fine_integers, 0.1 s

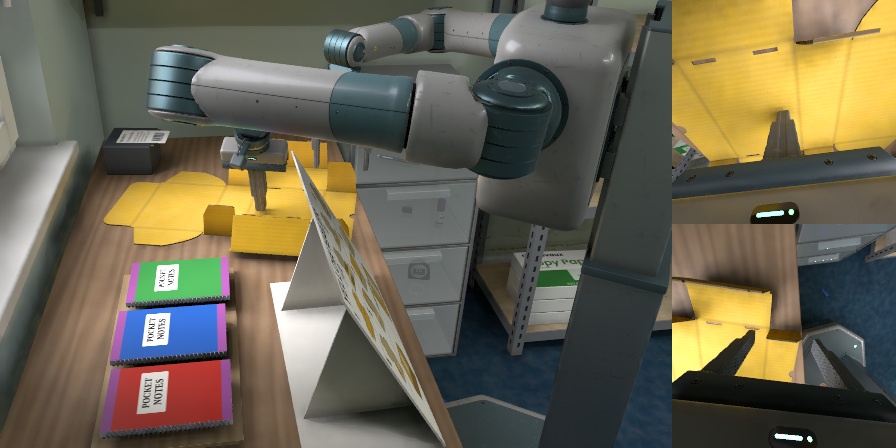R 502 -188 858, 0 0 -100, -93 -36 0, 100. L 610 -15 804, 11 -28 -95, 93 37 0, 0. Base. Camera -84 1063 1492, 37 -78 -50, -90 -44 3
50194,-18768,85752,25859,-17789,-29,10012,60974,-1451,80422,16210,23805,-2475,0,0,0,0

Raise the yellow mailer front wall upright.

51183,-18627,83311,25992,-17643,64,10012,60975,-1495,78920,16156,23881,-2475,0,2,0,1
